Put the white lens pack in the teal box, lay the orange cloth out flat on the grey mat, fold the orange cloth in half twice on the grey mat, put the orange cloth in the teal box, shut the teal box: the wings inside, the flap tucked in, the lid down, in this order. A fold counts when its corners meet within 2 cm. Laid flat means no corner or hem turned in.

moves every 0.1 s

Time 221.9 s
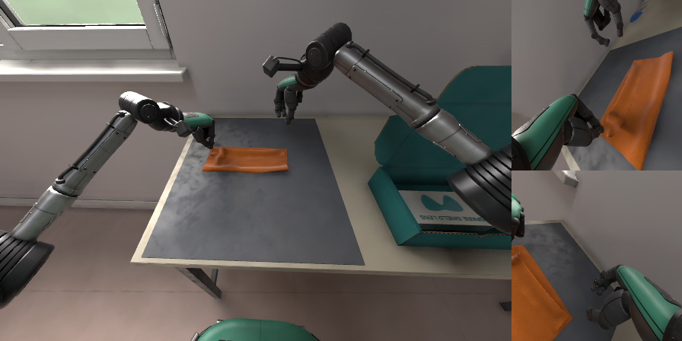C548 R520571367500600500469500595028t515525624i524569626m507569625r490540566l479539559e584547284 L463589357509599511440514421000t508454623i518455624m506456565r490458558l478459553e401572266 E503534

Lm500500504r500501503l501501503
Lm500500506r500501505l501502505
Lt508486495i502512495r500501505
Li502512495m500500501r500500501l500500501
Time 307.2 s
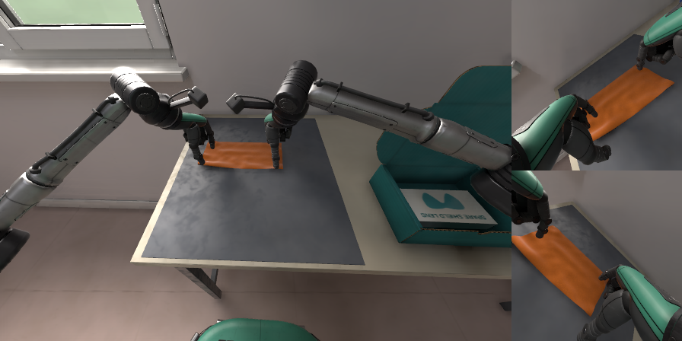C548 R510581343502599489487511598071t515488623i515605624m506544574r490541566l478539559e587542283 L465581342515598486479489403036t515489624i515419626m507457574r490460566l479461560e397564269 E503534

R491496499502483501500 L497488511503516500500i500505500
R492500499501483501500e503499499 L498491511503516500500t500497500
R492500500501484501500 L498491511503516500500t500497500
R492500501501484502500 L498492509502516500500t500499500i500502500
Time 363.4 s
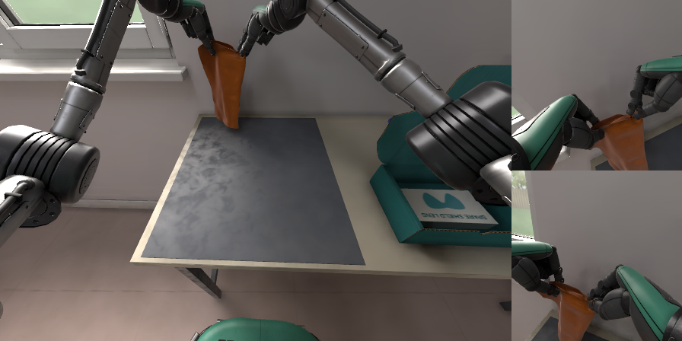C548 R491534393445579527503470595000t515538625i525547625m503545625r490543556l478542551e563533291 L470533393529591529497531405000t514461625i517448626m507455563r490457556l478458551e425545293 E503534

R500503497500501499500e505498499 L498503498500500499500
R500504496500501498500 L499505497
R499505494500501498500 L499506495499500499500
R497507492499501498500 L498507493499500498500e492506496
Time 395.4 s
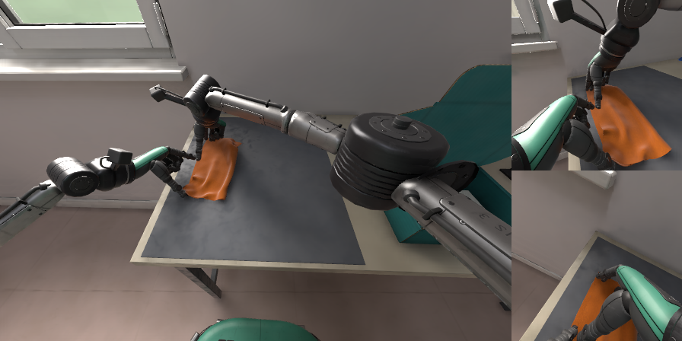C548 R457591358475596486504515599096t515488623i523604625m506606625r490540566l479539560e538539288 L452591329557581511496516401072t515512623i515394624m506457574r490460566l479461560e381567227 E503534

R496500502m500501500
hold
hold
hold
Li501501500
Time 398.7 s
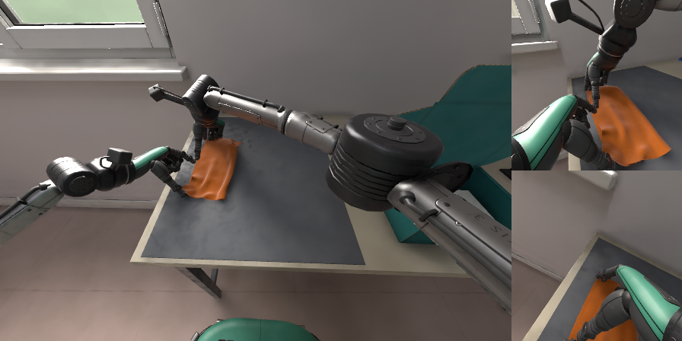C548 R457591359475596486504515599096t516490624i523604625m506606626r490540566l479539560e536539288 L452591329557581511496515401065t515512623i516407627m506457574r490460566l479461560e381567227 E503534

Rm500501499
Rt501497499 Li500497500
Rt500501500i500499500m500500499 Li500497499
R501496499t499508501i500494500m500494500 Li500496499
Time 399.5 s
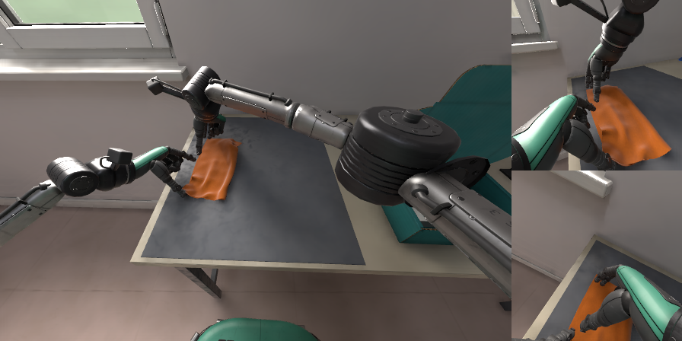C548 R459586357474596488504514599072t515504626i523591625m506592625r490540566l479539560e541537289 L452591329557581511496516401069t515512623i516399625m506457574r490460566l479461560e381567227 E503534

R523482488504500502500t500502498i500487500m500488500 Li500495499
R525486484505500503500t500507499i500487500m500488500
R523493480505500503500t500511500i500495500m500489500e542498500
R520498475505500503500t500511500i500495500m500495500
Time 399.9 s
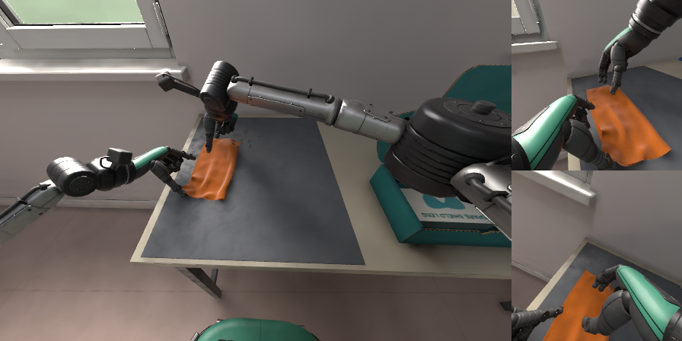C548 R468580351470595495504506600052t515510624i523576625m506577625r490540566l479539560e559536291 L452591329557581511496515401071t515512623i516396624m506457574r490460566l479461560e381567227 E503534

R518499470506500504500t500501500i500499500m500499500
R516499467506500504500t500505500i500495500m500497500r500500499l500500499
R513499466506500504500t500501500i500499500m500498500r500500501l500499500e530502493
R509500466506500504500t500505500r500500501
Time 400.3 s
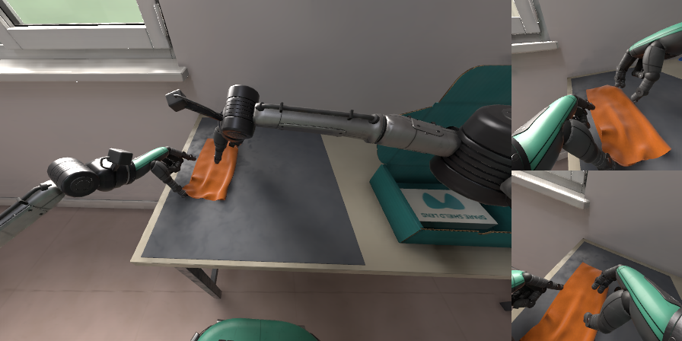C548 R475580338465593505504496600042t515516624i523573625m506573625r490540566l479539559e574537288 L452592329557581511496516401070t515512623i516396624m506457574r490460566l479461560e381567227 E503534

R506502466506499504500t500504500i500499500m500499500r500500501
R506505467506499504500t500511498i500495499m500495498r500501498l500501498
R507506468506499505500t500502500i500499500m500499500r500500499l500501500e517508493
R506507470506499505500i500502500m500502500
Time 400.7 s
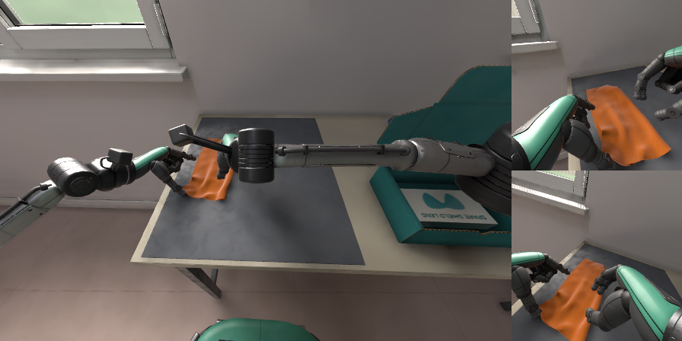C548 R478581324458590514504486599032t515524624i523570625m506570624r490540565l478539558e583540285 L452591329557581511496516401070t515512623i516396624m506457574r490460566l479461560e381567227 E503534

R503507473505499504500r500500501
R501506479504500502500
R500505485503500502500
R499503491
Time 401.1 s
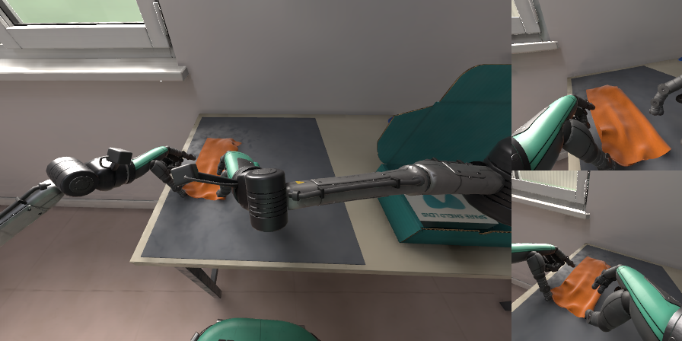C548 R479583314454586520504480598039t515520624i523574625m506574625r490540566l478539560e586545283 L452591329557581511496516401070t515512623i516396624m506457574r490460566l479461560e381567227 E503534

hold
hold
hold
hold
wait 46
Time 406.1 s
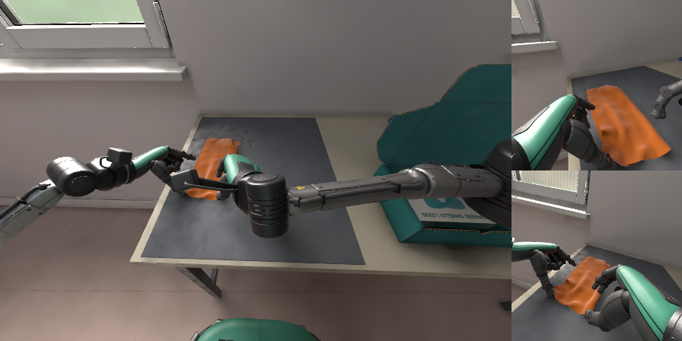C548 R479584314454586520504480598039t515520624i523574625m506574625r490540566l478539560e586545283 L452591329557581511496515401070t515512623i516396624m506457574r490460566l479461560e381567227 E503534

L502499496502504503500t499491501i499505501
L504499493504509506500t499485501i499510501
L504499491504510506500t500485501i500512501
L503500491504510506500t500488500i500507499
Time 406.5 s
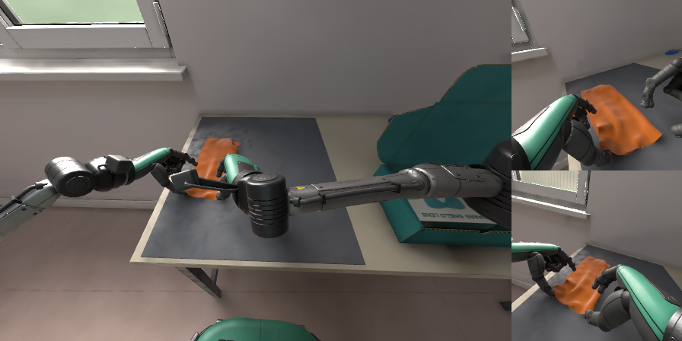C548 R479584314454586520504480598039t515520624i523574625m506574625r490540566l478539560e586545283 L453591326552585508483520403050t515497624i515409626m506457574r490460566l479461560e379564227 E503534

L503500492504510506500t500488500i500508499
L503500492504510506500t500487500i500510500
L503501491504510506500t500488500i500512500
L503501491504510506500t500490500i500512500
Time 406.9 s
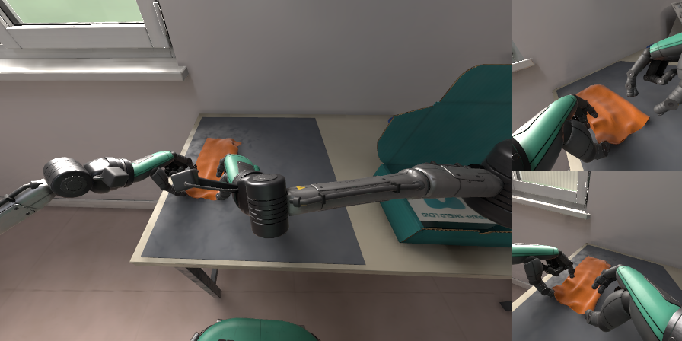C548 R479584314454586520504480598039t515520624i523574625m506574625r490540566l478539560e586545283 L454592322544589507467523409029t515483624i515420626m506457574r490460566l479461560e377560227 E503534

L503501492504510506500t500501500i500501500
L503500494504510506500t501494499i501507499m500500499r500500499l500500499
L503500497504510506500t500501500i500503500m501500500r500500501l500499500
L503500499504509506500t500499500i500503500r500500501l500499500
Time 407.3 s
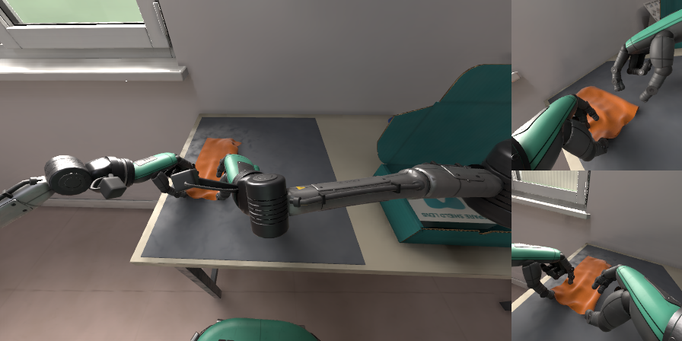C548 R479584314454586520504480598039t515520624i523574625m506574625r490540566l478539560e586545283 L455592320537593506451525416023t515480624i516427625m506457574r490460566l479461559e376557228 E503534

L504500499504509506500t501490498i501511498m500500499r500500499l500500499
L504500499504509506500t501479495i502521495m500500497r500500497l500500497
L503499500502506504500t501478494i502521494l501500497
Lt499508502i498492502m500500502r500500501l500500501
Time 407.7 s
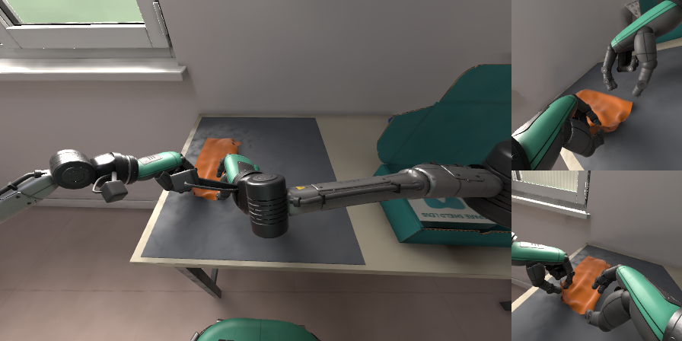C548 R479584314454586520504480598039t515520624i523574625m506574625r490540566l478539560e586545283 L456592320531595506441524423000t516461620i517446621m506457571r490460564l479460557e376556231 E503534

Lt499516504m500500502l500500502
Lt499517504i498483504m500500502
Lt500507501i500494501l500500501
Lt500502500m500500501
hold
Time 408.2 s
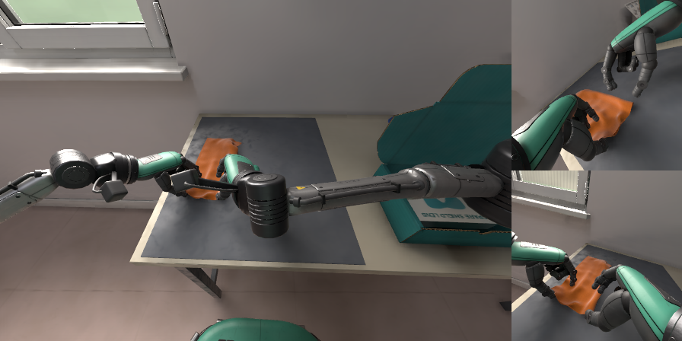C548 R479584314454586520504480598039t515520624i523574625m506574625r490540566l478539560e586545283 L456592320531595506441524423022t515479624i515427626m506457574r490460566l479461559e376556232 E503534

hold
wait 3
L500500500499500501500
L500500500498500502500
L501500501496500503500
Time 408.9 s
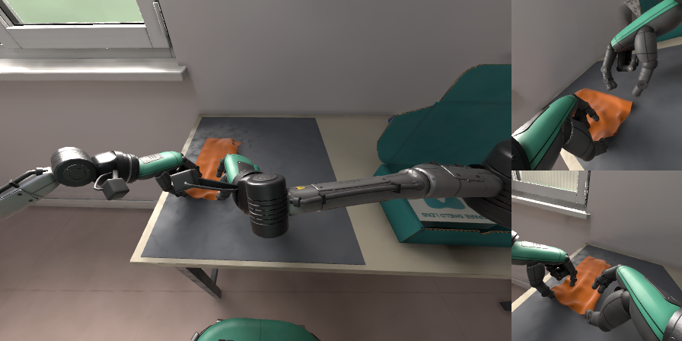C548 R479584314454586520504480598039t515520624i523574625m506574625r490540566l478539560e586545283 L456593320529596504441521422022t515479624i515427626m506457574r490460566l479461559e376556232 E503534

L501500501495500504500
L501500502494500505500
L502500502493500505500
L503501502492500506500
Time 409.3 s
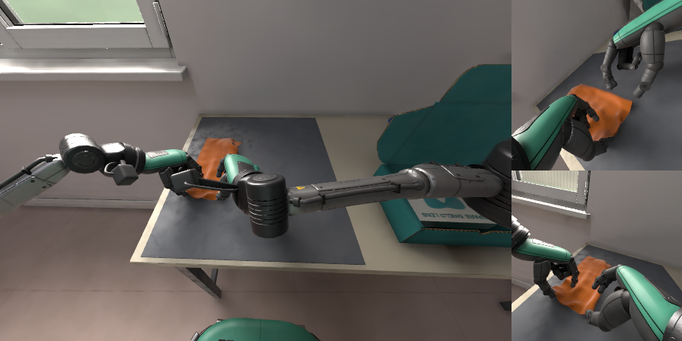C548 R479584314454586520504480598039t515520624i523574625m506574625r490540566l478539560e586545283 L457593321522597494440509421022t515479624i515427626m506457574r490460566l479461559e379559238 E503534

L502501502492500506500
L501500502493500505500
L501501501495500505500
L502501500496500504500
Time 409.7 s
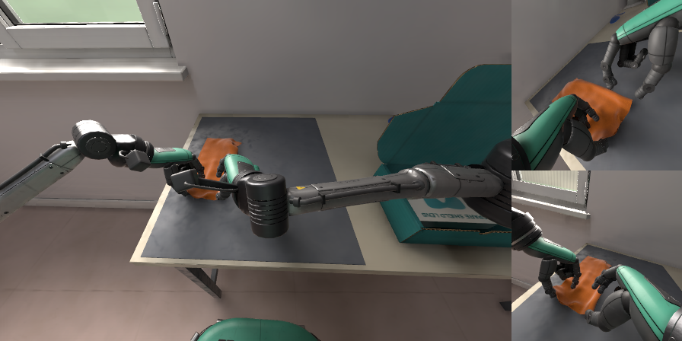C548 R479584314454586520504480598039t515520624i523574625m506574625r490540566l478539560e586545283 L457594321514598485439497421022t515479624i515427626m506457574r490460566l479461559e382563245 E503534

L501500501497500502500
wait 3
Li499501499
hold
hold
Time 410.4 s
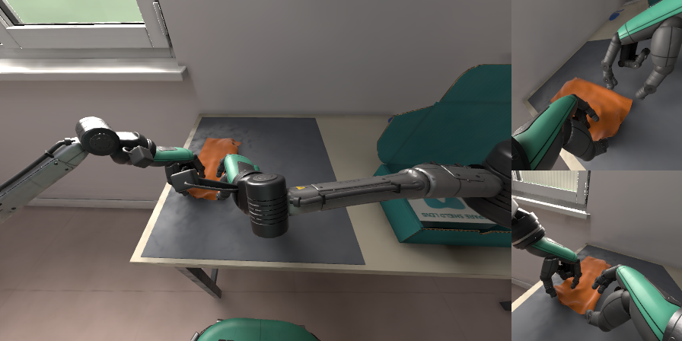C548 R479584314454586520504480598039t515520624i523574625m506574625r490540566l478539560e586545283 L457594321513598483439494421021t515479624i515429625m507457574r490460566l479461559e383564247 E503534

hold
L501500500
L503500500i500499501
L504500500
L505500501
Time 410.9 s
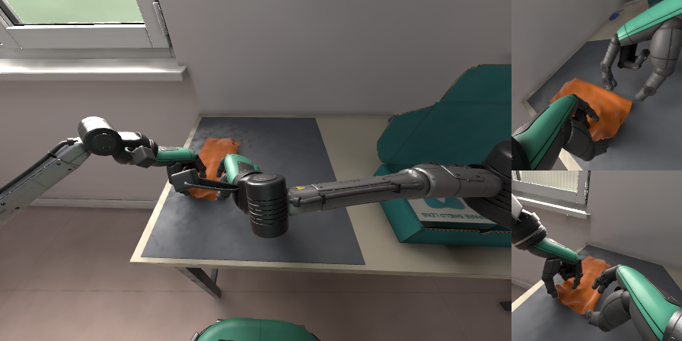C548 R479584314454586520504480598039t515520624i523574625m506574625r490540566l478539560e586545283 L458594321513598483439495421021t515479624i515428626m507457574r490460566l479461559e384564248 E503534

L505501501
L504501501
L503500501
Li500498500
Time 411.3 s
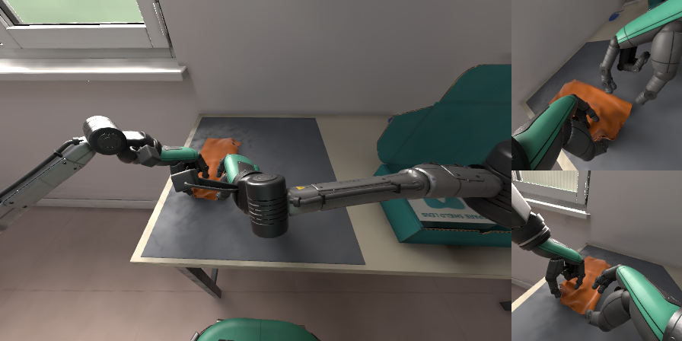C548 R479584314454586520504480598039t515520624i523574625m506574625r490540566l478539560e586545283 L460594322513598483439495421021t515479624i515429626m507457574r490460566l479461559e385565249 E503534

hold
hold
L501500500500502500500t500504500i500493500
L503500501500505500500i500492500
L504500501500507500500t500504500i500492500
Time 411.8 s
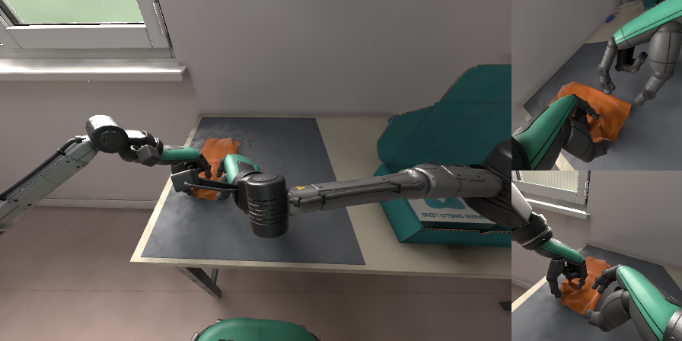C548 R479584314454586520504480598039t515520624i523574625m506574625r490540566l478539560e586545283 L461594322513598483436495424027t515482624i515423625m506457574r490460566l479461559e386566250 E503534

L503500501500508500500
L503500500500508500500
L502500499500508500500
L501500499500507500500i500499500
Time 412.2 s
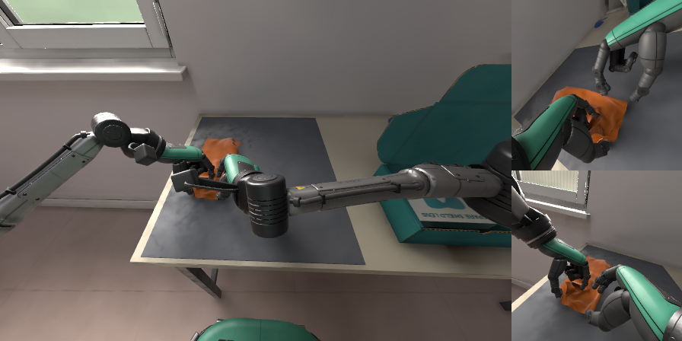C548 R479584314454586520504480598039t515520624i523574625m506574625r490540566l478539560e586545283 L461594322510598481427495432030t515483624i515420625m506457574r490460566l479461559e387567252 E503534

L501500499500505500500
L501500499500503500500t500495500i500503500m500500499
Lt501491499i501508499m500500498r500500498l500500499
Lt501486498i501513499m500500497r500500497l501500497
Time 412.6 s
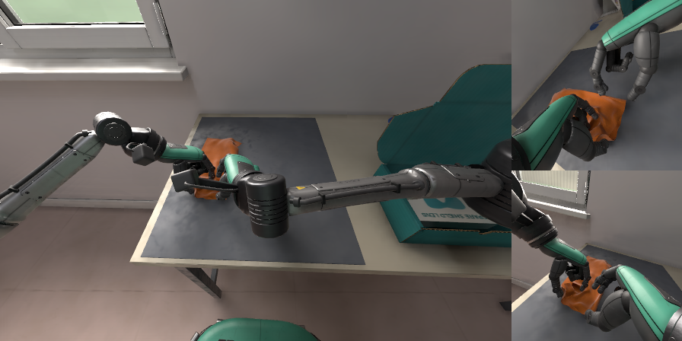C548 R479584314454586520504480598039t515520624i523574625m506574625r490540566l478539560e586545283 L462594322510598481424495435022t515477624i516425625m506457573r490460565l478461559e388567253 E503534

Lt501488498i501511499m500500497
Lt500494499i500505499m500500497r500500497
Lt500498500i500501500m500500497r500500497l500500498
Lt499513502i499492501m500500502r500500502l500500502
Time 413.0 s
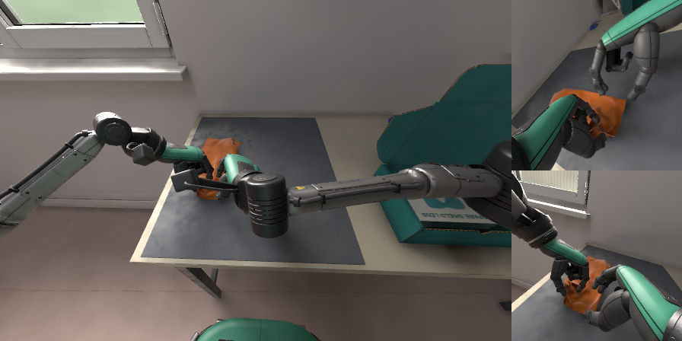C548 R479584314454586520504480598039t515520624i523574625m506574625r490540566l478539560e586545283 L462594322510598481424495435010t516469623i516432624m507457569r490460561l479461556e388567253 E503534

Lt499514502i499490502m500500505r500500502l500500504
Li499492501
Lr500500502l500500502
Li500497500
hold
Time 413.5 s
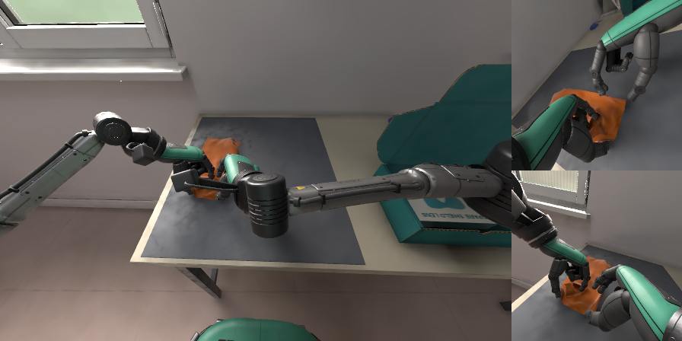C548 R479584314454586520504480598039t515520624i523574625m506574625r490540566l478539560e586545283 L462594322510598481424495435028t515483625i515423625m507457575r490460565l479461560e388567253 E503534

hold
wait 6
L500499499502500498500
L500498499503499496500i499499500
L499497499505498494500
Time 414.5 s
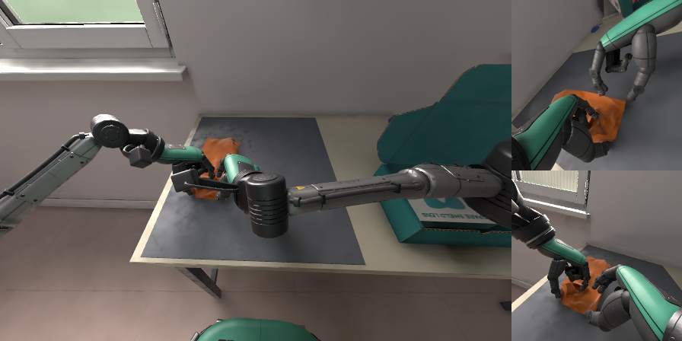C548 R479584314454586520504480598039t515520624i523574625m506574625r490540566l478539560e586545283 L462593322513598483425499434029t515483625i515422625m507457575r490460565l479461560e387567251 E503534

R500499499501500500500 L498496498507498493500i500501500
L497497498508495492500
L497498499508492492500
R500500500 L497498500506488494500
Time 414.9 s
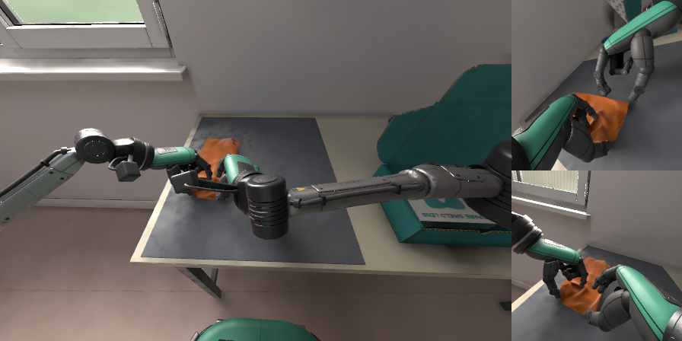C548 R479583314453586520504479598039t515520624i523574625m506574625r490540566l478539560e586545283 L461592322524597496430515430028t515483625i515423625m507457575r490460565l479461560e382564242 E503534

L497498501503486496500
L498498502502486497500
L498499502502488497500
L498500501501491498500
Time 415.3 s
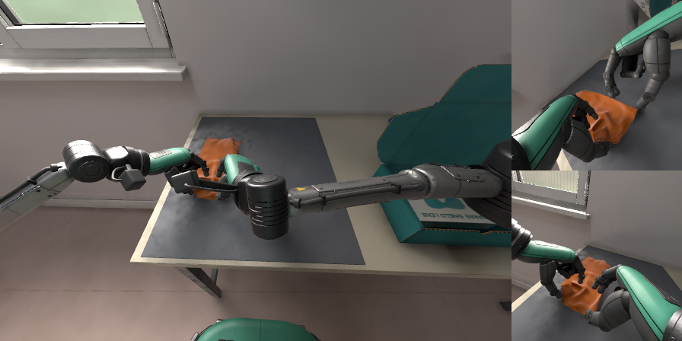C548 R479584314453586520504479598039t515520624i523574625m506574625r490540566l478539560e586545283 L460591323530595505447521418028t515483625i515423625m507457575r490460565l479461560e379562236 E503534

L499500501501493499500
hold
hold
hold
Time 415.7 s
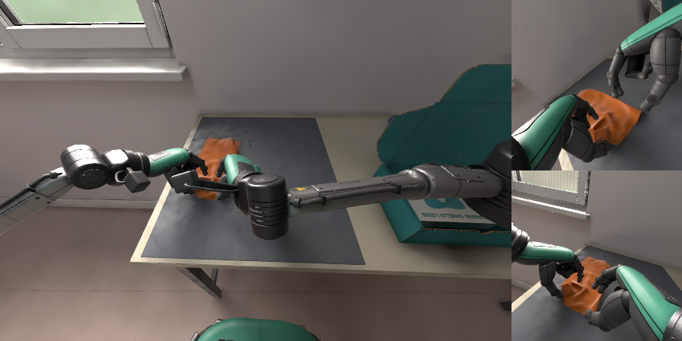C548 R479584314454586520504479598039t515520624i523574625m506574625r490540566l478539560e586545283 L460592323530595508452522415028t515483625i515423625m507457575r490460565l479461560e379562235 E503534

L499500499498498501500t500495500i500505500
L498501498497496502500
L498501498496496502500t500495500i500505500
L499502498495496502500t500495500i500505500
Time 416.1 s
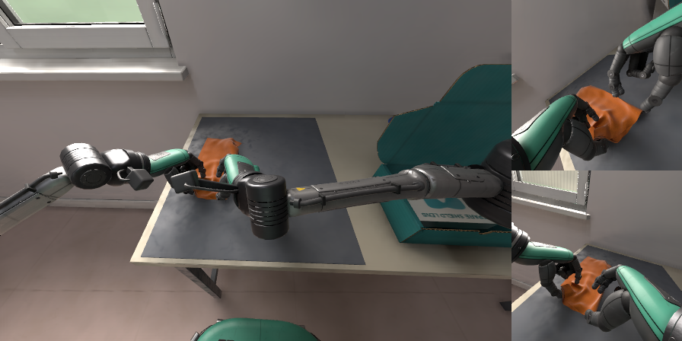C548 R479584314454586520504479598039t515520624i523574625m506574625r490540566l478539560e586545283 L459592322528596505456518412022t515479625i515428625m507457575r490460565l479461560e379562236 E503534

L499502499494497503500t500496500i500505500
L499502499494497503500t500495500i500505500
L499502499494497503500t500495500i500505500
L499503500494498503500t500495500i500505500
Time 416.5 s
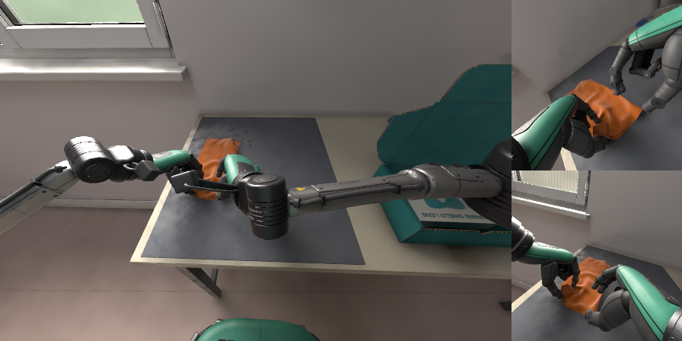C548 R479584314454586520504479598039t515520624i523574625m506574625r490540566l478539560e586545283 L459593322524597498460508409013t515473625i515433626m507457575r490460565l479461560e381563239 E503534

L500503500494499503500t500495500i500506500
L500502500495500502500t500495500i500506500
L499502499497500501500t500495500i501506500
L499502498t500494500i501506500
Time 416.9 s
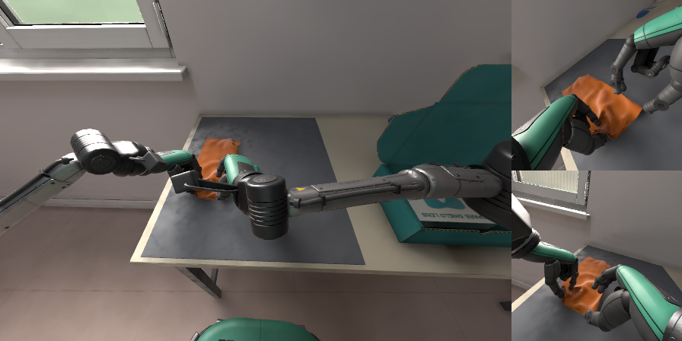C548 R479584314454586520504479598039t515520624i523574625m506574625r490540566l478539560e586545283 L458594322521597491460500408006t515469625i515440626m507457575r490460565l479461560e382565242 E503534

L499502498t500494500i501506500
L499502498t500493499i501507499
L499502498t500493499i501507499
L499501499t499493499i500506499
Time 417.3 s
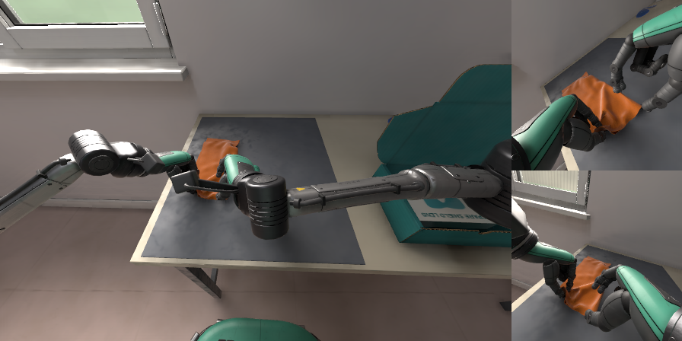C548 R479584314454586520504479598039t515520624i523574625m506574625r490540566l478539560e586545283 L458594321521597491460500408000t516464625i517447626m507457575r490460565l479461560e381564241 E503534

L499501499t499493499i500504499
Lt499493500i500505499
Lt499492499
Lt499491499i500501500
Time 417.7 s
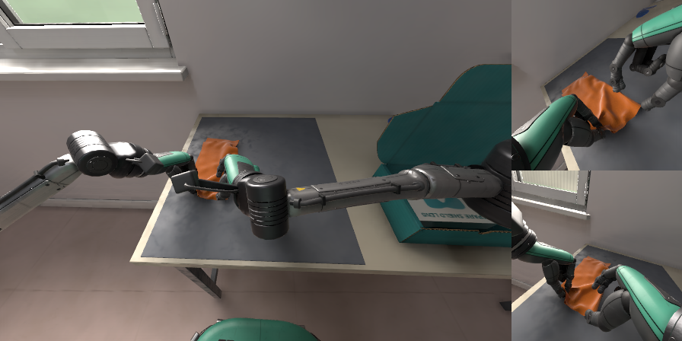C548 R479584314454586520504479598039t515520624i523574625m506574625r490540566l478539560e586545283 L458594320521597491460500408000t515462626i516447626m507457575r490460565l479461560e381563241 E503534

Lt500491497i501507498m500500499
Lt501481493i503517494m500500497r500499498l500500498
L500502500t502470488i505528487r500500497
Lt503467486i506529485m500500497l501500497
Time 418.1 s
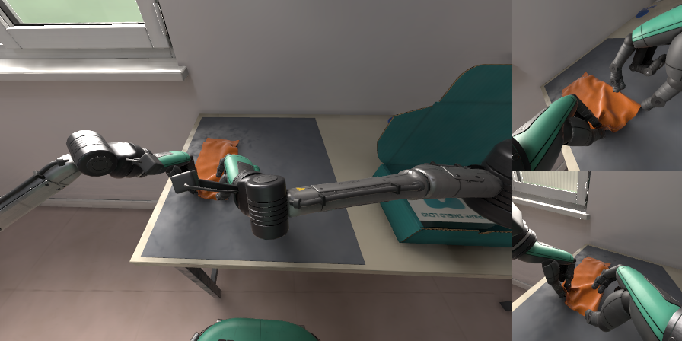C548 R479584314454586520504479598039t515520624i523574625m506574625r490540566l478539560e586545283 L458594320521597491460500408000t516461626i517448626m507457572r490460564l479461558e381563241 E503534

Lm500500497r500500497
Lm500500497r500500497l501499497
Lm500500497
Lm500500497r500500497l500500498
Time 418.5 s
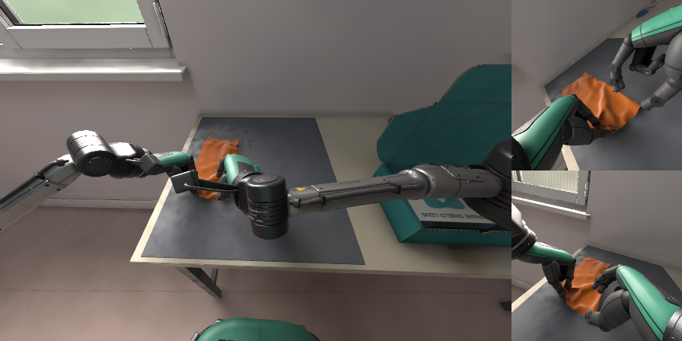C548 R479584314454586520504479598039t515520624i523574625m506574625r490540566l478539560e586545283 L458594320521597491460500408000t515460626i516447626m507457569r490460560l479460555e381563241 E503534

Lm500500497l500500498
Lm500500497r500499497l500500498
Lm500500497l500499498
Ll500499498
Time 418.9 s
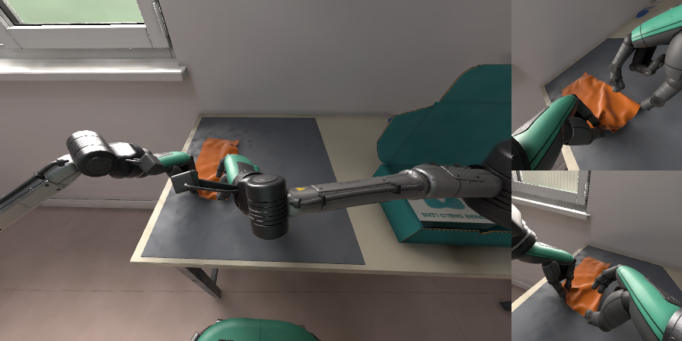C548 R479584314454586520504479598039t515520624i523574625m506574625r490540566l478539560e586545283 L458594320521597491460500408000t515460626i516447626m507457565r491459557l479460553e381563241 E503534

Lm500499498r499499499
L499500500500499500500l500499499
L499498500501498500500m500499499r499499499l500499499
L499496500502497499500t502471489i505527488m500499499r500498499
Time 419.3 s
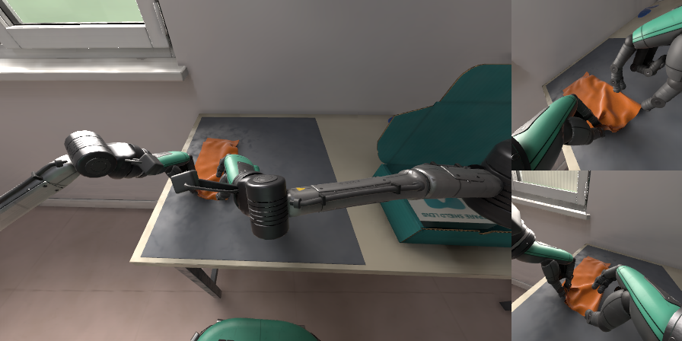C548 R479584314454586520504479598039t515520624i523574625m506574625r490540566l478539560e586545283 L457593320521597492462501407000t515460626i516447626m507455563r490458556l478458551e381563240 E503534

L499494499502497498500t501479493i503519492
L499491498503496498500t501482494i503517494
L498491498503495498500
L497491499503494498500
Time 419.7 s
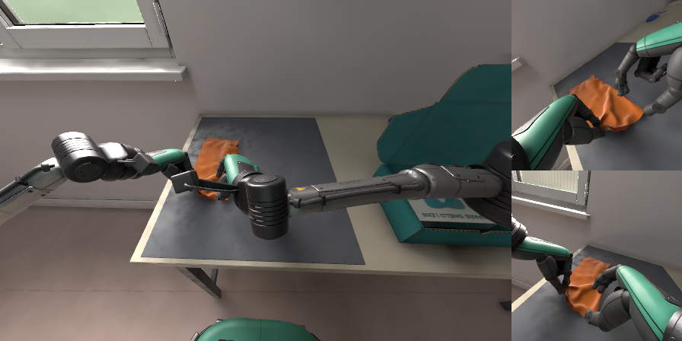C548 R479583314453586520504479598039t515520624i523574625m506574625r490540566l478539560e586545283 L457590320525597498469506405000t515461626i517447626m507455562r490457556l478458551e379560238 E503534

L498491498503494497500
L498491497503494497500
L498491497503494498500
L498493498502495499500e496493495
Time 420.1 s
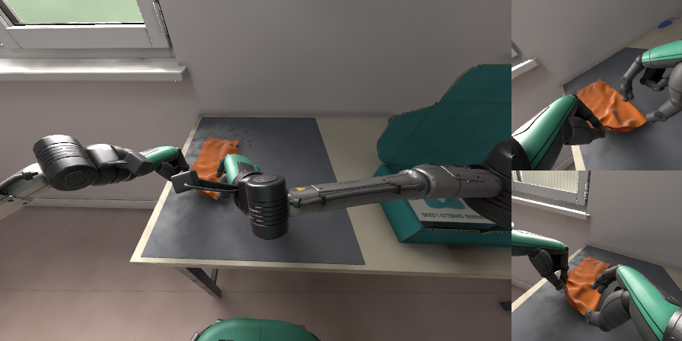C548 R479584314453586520504479598039t515520624i523574625m506574625r490540566l478539560e586545283 L456586319528596505478511403000t515461626i517447626m507455562r490457556l478458551e377558234 E503534

L499495498502496499500
L499496498502497499500
L499498498501498499500
hold
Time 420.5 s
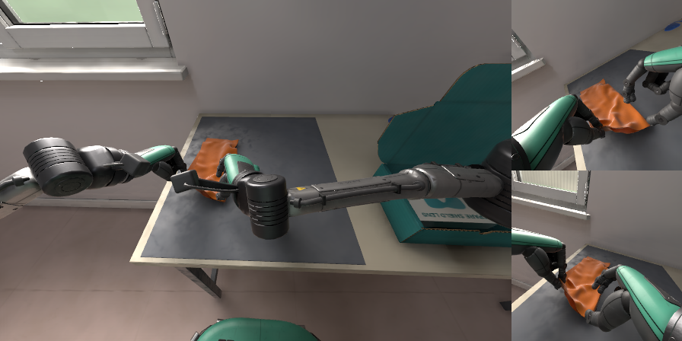C548 R479583314454586520504479598039t515520624i523574625m506574625r490540566l478539560e586545283 L456585318529595508482513403000t515461626i517447626m507455562r490457556l478458551e376556232 E503534

hold
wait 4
R499501499
R498502499 L500499499500499499500
R498504499501500500500
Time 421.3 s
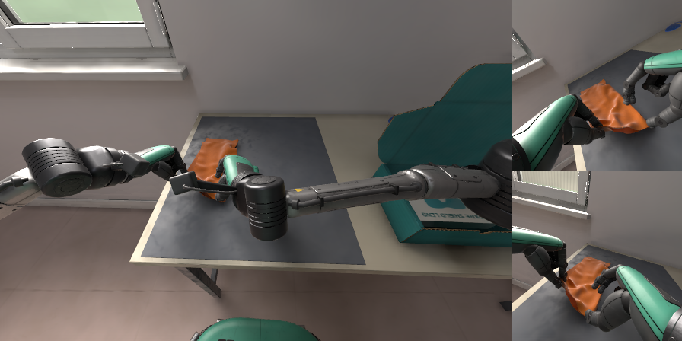C548 R478584313454586520504479598039t515520624i523574625m506574625r490540566l478539560e585545283 L456585318530595508483514402000t515461626i517447626m507455562r490457556l478458551e376556232 E503534

R497505499502500500500 L500498499
R496506499503500500500 L500498499500499499500
R495506498503500500500 L500497499500499498500
R495507498502500500500 L500497499
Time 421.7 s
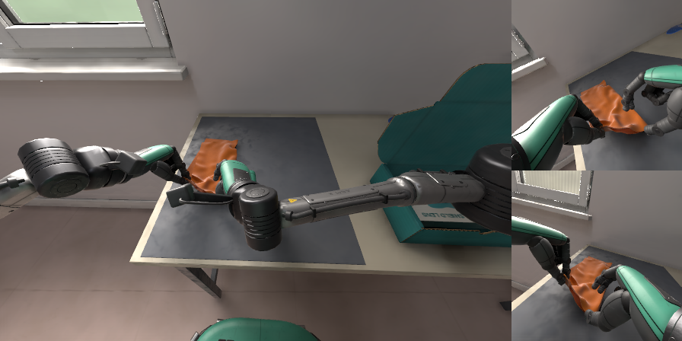C548 R476587313453585524504475597039t515520624i523574625m506574625r490540566l478539560e583548284 L456584318532595508484514402000t515461626i517447626m507455562r490457556l478458551e376557231 E503534

R495507499502500500500 L500497499500499499500
R495507499503500500500 L499497499500499498500
R495507499503500500500 L499498500
R495507498502500500500 L500498500499499499500
